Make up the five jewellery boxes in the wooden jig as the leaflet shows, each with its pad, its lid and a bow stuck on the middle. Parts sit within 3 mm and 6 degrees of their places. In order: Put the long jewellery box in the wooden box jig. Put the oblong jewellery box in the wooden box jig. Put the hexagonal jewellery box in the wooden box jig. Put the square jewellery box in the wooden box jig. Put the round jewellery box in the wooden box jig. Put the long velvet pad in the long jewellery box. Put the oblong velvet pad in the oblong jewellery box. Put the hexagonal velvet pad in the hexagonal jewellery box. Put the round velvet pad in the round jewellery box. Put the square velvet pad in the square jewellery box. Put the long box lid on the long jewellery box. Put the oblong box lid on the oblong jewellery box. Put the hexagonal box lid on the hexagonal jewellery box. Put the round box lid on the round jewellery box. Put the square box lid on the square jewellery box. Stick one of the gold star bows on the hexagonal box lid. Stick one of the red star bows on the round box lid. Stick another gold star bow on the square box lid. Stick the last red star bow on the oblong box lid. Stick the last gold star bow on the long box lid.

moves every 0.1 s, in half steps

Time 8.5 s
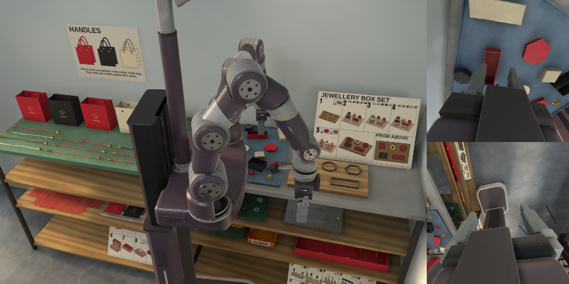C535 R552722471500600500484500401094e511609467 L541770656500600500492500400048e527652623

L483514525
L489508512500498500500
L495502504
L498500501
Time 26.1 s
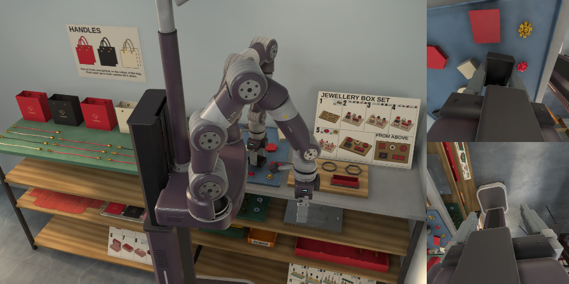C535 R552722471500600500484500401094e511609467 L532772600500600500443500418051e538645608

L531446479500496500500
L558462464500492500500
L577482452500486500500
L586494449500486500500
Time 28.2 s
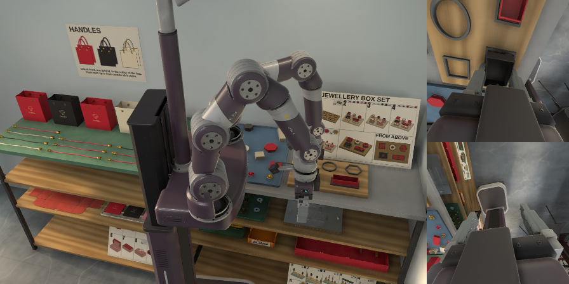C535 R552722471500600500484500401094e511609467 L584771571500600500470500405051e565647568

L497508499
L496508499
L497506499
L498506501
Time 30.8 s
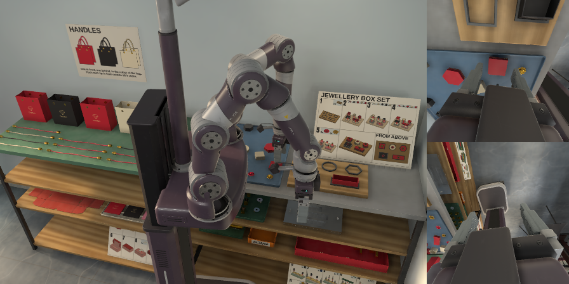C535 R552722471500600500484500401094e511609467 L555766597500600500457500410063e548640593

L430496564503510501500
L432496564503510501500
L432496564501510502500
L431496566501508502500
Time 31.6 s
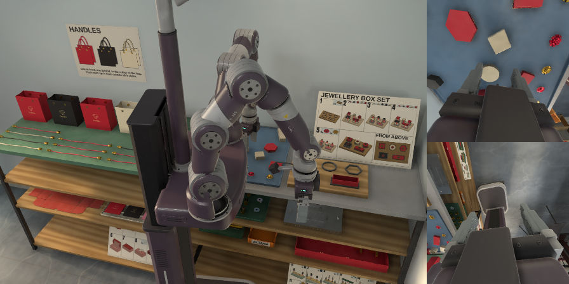C535 R552722471500600500484500401094e511609467 L524767625501600500444500417063e521640617

L452496545501506502500
L457496541503504501500
L463496535503504501500
L473496526501504502500
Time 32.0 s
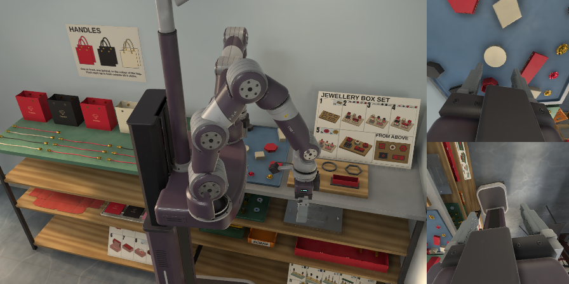C535 R552722471500600500484500401094e511609467 L514766633500600500441500420063e512640624

L478496522
L480496521500502500500
L481496521499504498500
Re500500500 L481496521e478502503
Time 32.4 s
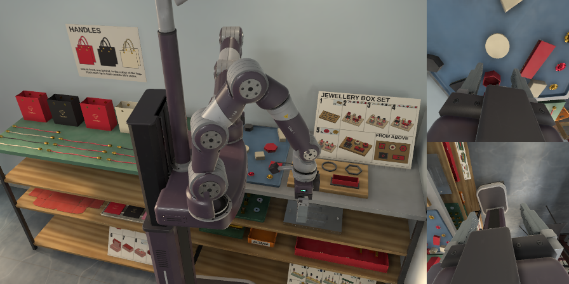C535 R552722471500600500484500401094e512608467 L510766637500600501439500421063e508640626

L479496526497502499500e476504497
L464496533499506498500
L451498543502508499500
L453514536500506500500
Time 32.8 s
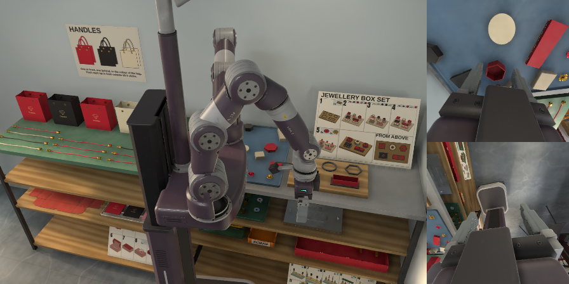C535 R552722471500600500484500401094e510610467 L502767645500600500436500423063e501642627

L466522526500504500500
L485522511
L496518499
hold
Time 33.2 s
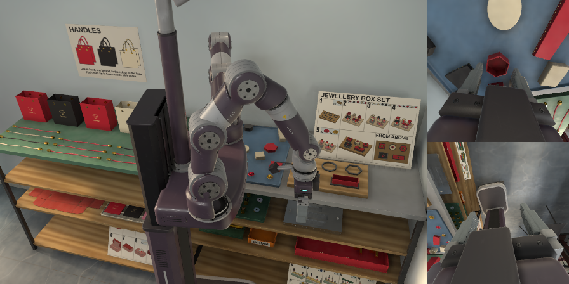C535 R552722471500600500484500401094e511610467 L498771648500600500434500425063e498647630

hold
L501498497
hold
hold
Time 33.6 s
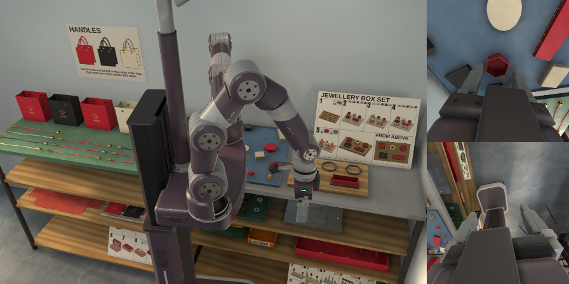C535 R552722471500600500484500401094e511610467 L498772648500600500435500424063e498647630

hold
hold
L501498497
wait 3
L500506500
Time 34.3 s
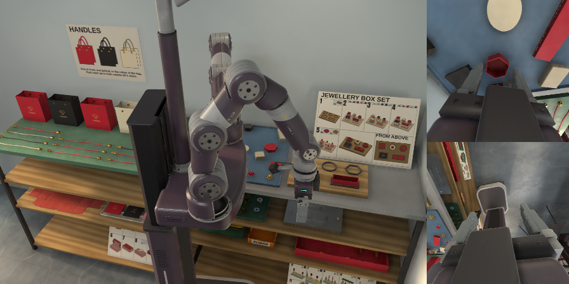C535 R552722471500600500484500401094e511610467 L498772648500600500434500424063e498647630

L503514501
L503518501501500502500
L502518499
L502516499
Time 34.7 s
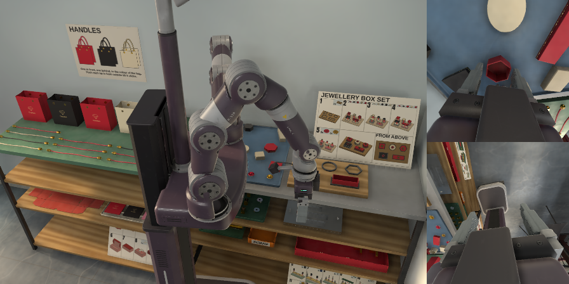C535 R552722471500600500484500401094e511610467 L498776648499600500434500424063e499651632

L500514500
hold
hold
hold
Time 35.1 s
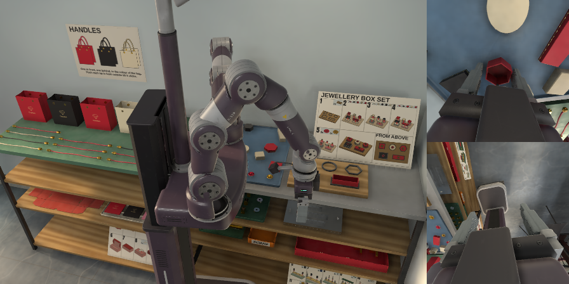C535 R552722471500600500484500401094e511610467 L498778648499600500434500424063e499653632

hold
L499498498500500500496
hold
L499498498500500500496
hold
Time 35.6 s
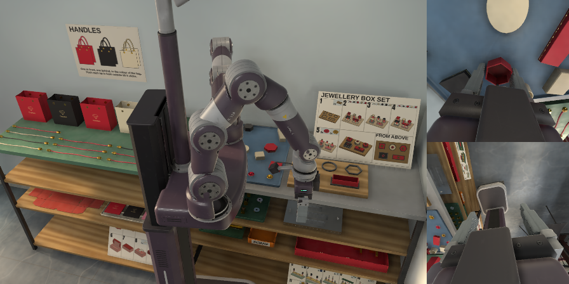C535 R552722471500600500484500401094e511610467 L498778648499600500434500424055e499652632

L500498500502500499496
hold
L499498498500500500496
hold
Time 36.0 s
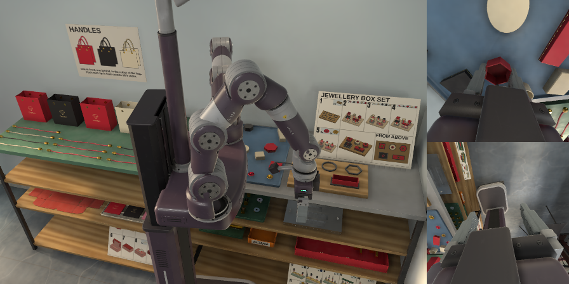C535 R552722471500600500484500401094e511610467 L498778649500600501434500424050e499652632

L501498497500500500496
hold
L499498498500500500496
hold
L499498498500500500505
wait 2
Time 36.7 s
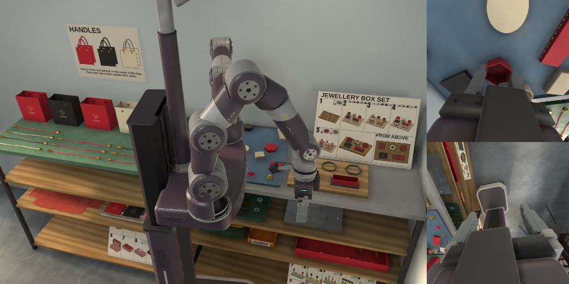C535 R552722471500600500484500401094e511610467 L498778648500600500434500424048e499652632

L499492498
L499484498
L501470497
L503456497
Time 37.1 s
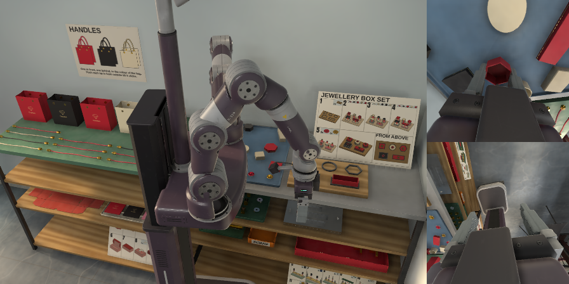C535 R552722471500600500484500401094e511610467 L499774648500600501434500424048e499649631

L511446490500498500500
L527444481
L552460471500496500500
L572480462498494501500
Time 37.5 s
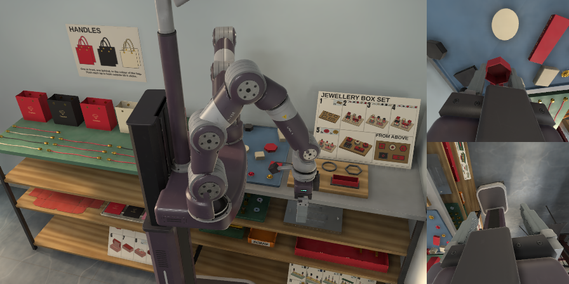C535 R552722471500600500484500401094e511610467 L505764645499600501436500423048e504639626

L583492458497492499500
L585498456499492498500
L583500452499492498500
L583500452499494498500
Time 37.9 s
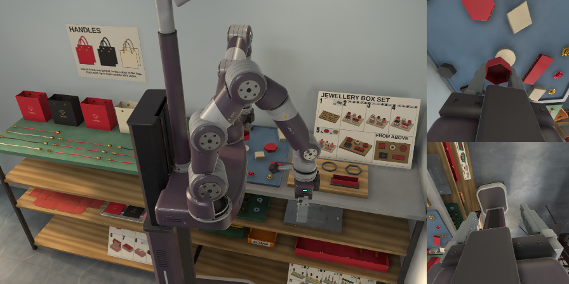C535 R552722471500600500484500401094e511610467 L523763636499600501441500419048e519637621

L583500452500494500500
L586498455500492500500
L586498453499492498500
L585500450499494498500
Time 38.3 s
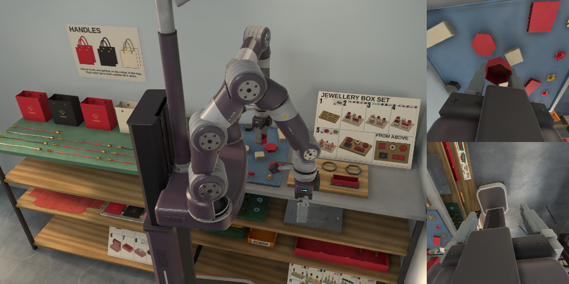C535 R552722471500600500484500401094e511610467 L542763627499600501445500416048e534637614

L585500450499494498500
L585500451499492498500
L584500454499492498500
L585500456499492498500
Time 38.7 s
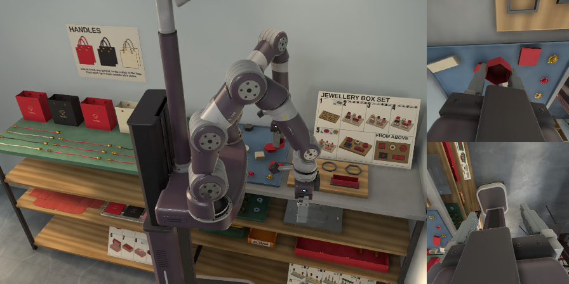C535 R552722471500600500484500401094e511610467 L561763617499600501450500413048e548638604

L585500456499492498500
L584500454499494498500
L586500453499494498500
L586502455497492499500
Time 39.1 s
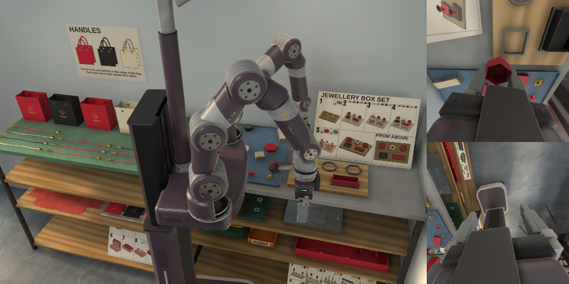C535 R552722471500600500484500401094e511610467 L580763607499600501455501411048e558641593

L585500456497492499500
L585500456499494498500
L584498454499494498500
L583498452499492498500
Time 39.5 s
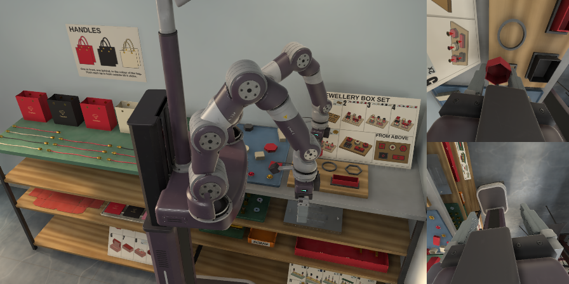C535 R552722471500600500484500401094e510610467 L598763598499600500459500409048e565646584

L583498452499492498500
L584500454499494498500
L585500456499494498500
L583500457499492498500
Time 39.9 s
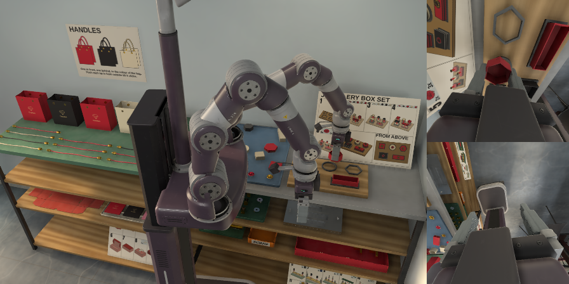C535 R552722471500600500484500401094e510610467 L615763589499600500464500407048e572655576

L578504460499492498500
L569514465499494498500
L547524476
L525532486501498497500
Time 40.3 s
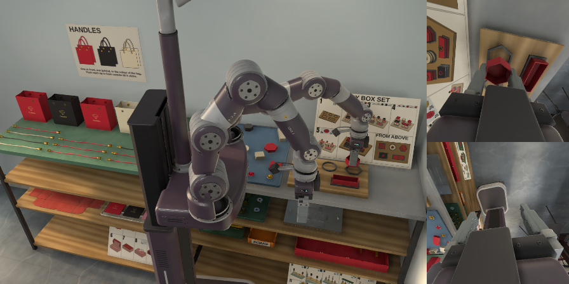C535 R552722471500600500484500401094e510610467 L631766581498600500469500405048e576669571

L511528494
L503518497
L499508498
hold
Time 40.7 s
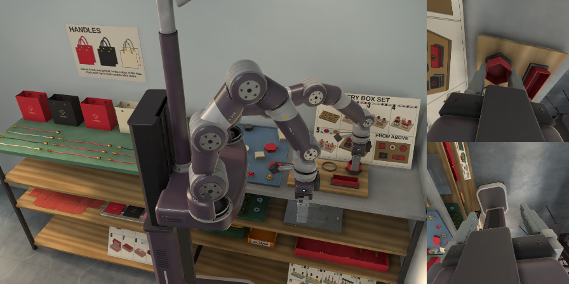C535 R552722471500600500484500401094e510610467 L633771580499600501469500405048e577674571

hold
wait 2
L496498499
hold
L496496499
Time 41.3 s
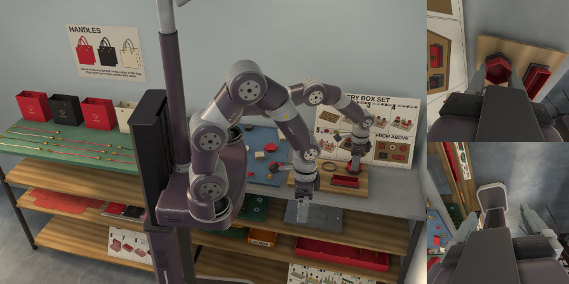C535 R552722471500600500484500401094e510610467 L633771580499600501469500405048e577674571

hold
hold
hold
L497502499
L497506499
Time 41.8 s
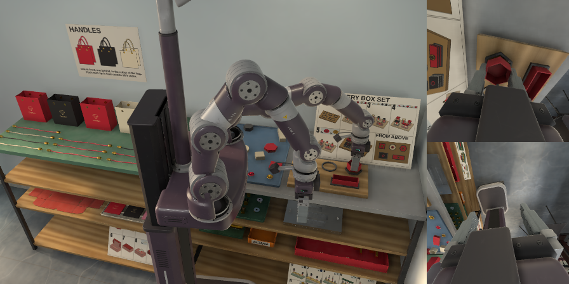C535 R552722471500600500484500401094e510610467 L633772580499600501469500405048e577674571

L497508499
L497508499
L497508499
L499506498
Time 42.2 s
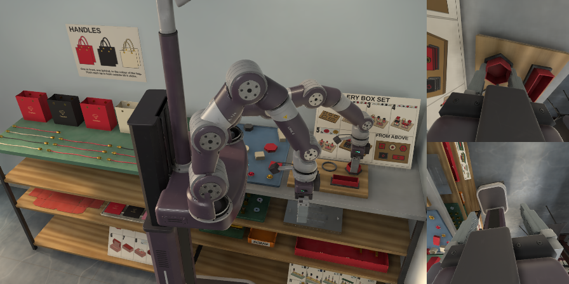C535 R552722471500600500484500401094e510610467 L633774580499600501469500405048e577676571

hold
hold
hold
L498502501500502500514
L498502501499502498511
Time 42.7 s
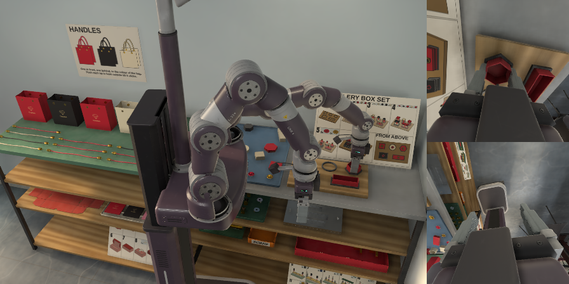C535 R552722471500600500484500401094e510610467 L633774580499600501469500405057e577677571

L497500499
hold
hold
hold
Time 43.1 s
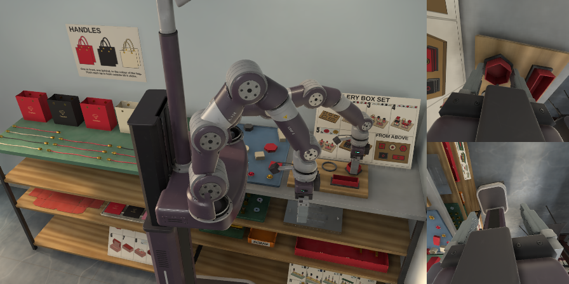C535 R552722471500600500484500401094e510610467 L633774580500600500469500405059e577676571

hold
L500492500
L498482501
L492470501
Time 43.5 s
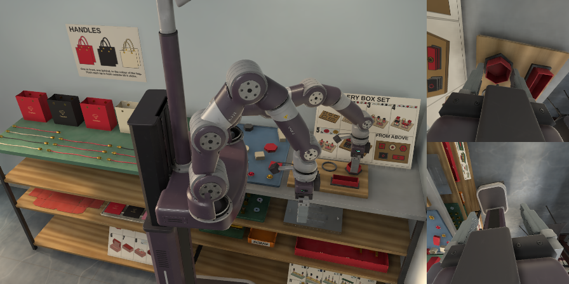C535 R552722471500600500484500401094e510610467 L633772581500600500469500405059e577675571

L482464504
L458470514
L431482522
L415488530
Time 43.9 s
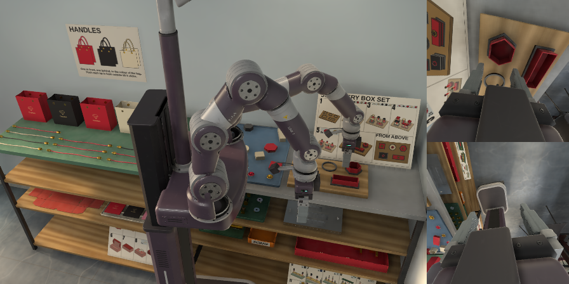C535 R552722471500600500484500401094e510610467 L622767584501600500468500405059e575662573

L410490533
L408494534
L405496533
L403498531
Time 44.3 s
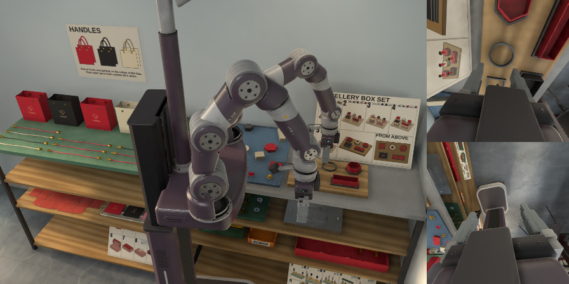C535 R552722471500600500484500401094e510610467 L602766592501600500468500405059e569650580

L404498533
L406498535
L409500536501502502500
L409498538
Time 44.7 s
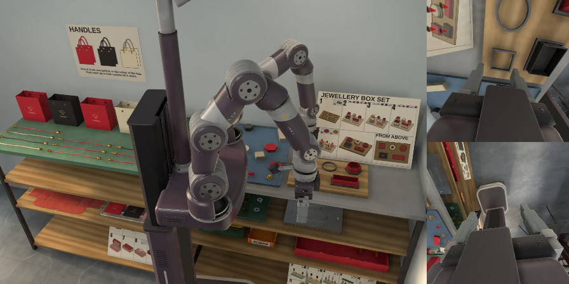C535 R552722471500600500484500401094e511610467 L582766600501600500468500405059e562643588

L410496542
L412498545
L412500547
L412500547
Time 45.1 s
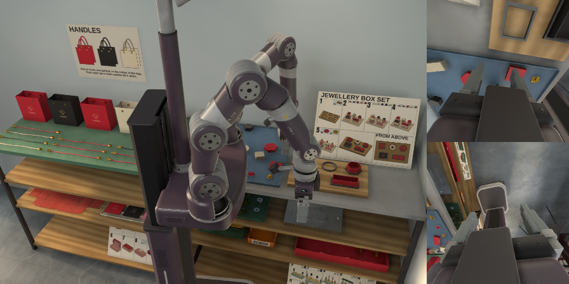C535 R552722471500600500484500401094e511610467 L563766610500600500468500405059e553641599

L413498549
L414498553
L414500553498502501500
L414500553
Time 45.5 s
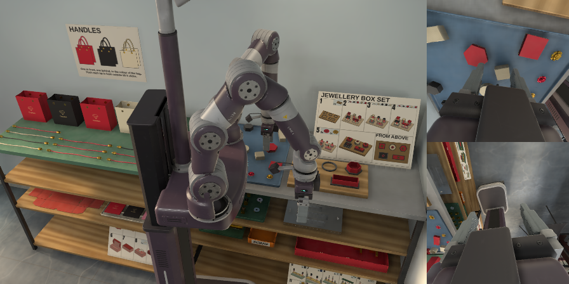C535 R552722471500600500484500401094e511610467 L544766621500600500467500406059e540640611

L417498554
L419498554
L418498552
L416498552
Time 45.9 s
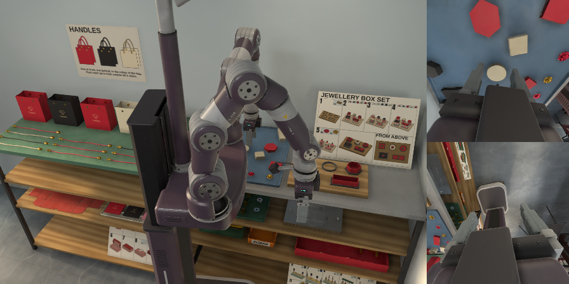C535 R552722471500600500484500401094e511610467 L526767632500600499467499406059e524640621

L415498555
L415500557
L414500553
L413500549
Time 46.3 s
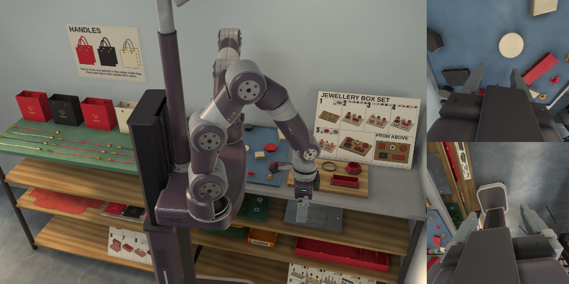C535 R552722471500600500484500401094e511610467 L507767643501600499467499406059e507641626

L413500549
L413498549501502502500
L415498549
L420500547
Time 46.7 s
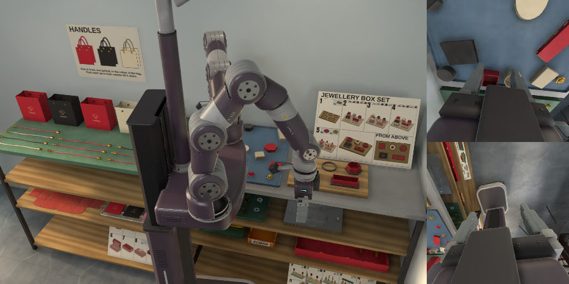C535 R552722471500600500484500401094e511610467 L489767654501600499466499406059e493644628

L429504542
L443512531
L459520522
L480522511
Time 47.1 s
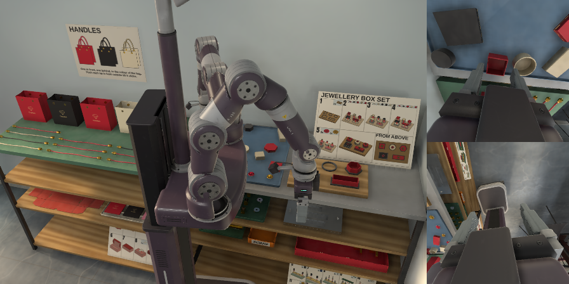C535 R552722471500600500484500401094e511610467 L479770660500600499466499406059e484650630

L495516504
L500508500
hold
hold
hold
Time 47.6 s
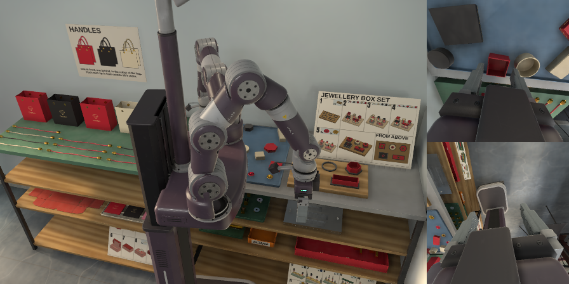C535 R552722471500600500484500401094e511610467 L478772660500600499466499406059e484652630

hold
hold
L504498499
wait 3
L499502498502500499496
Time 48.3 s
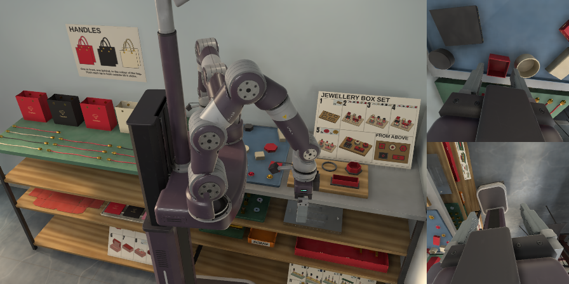C535 R552722471500600500484500401094e511610467 L478772660500600499466499406059e484652630

L499508498
L501512497
L502514499
L502514499
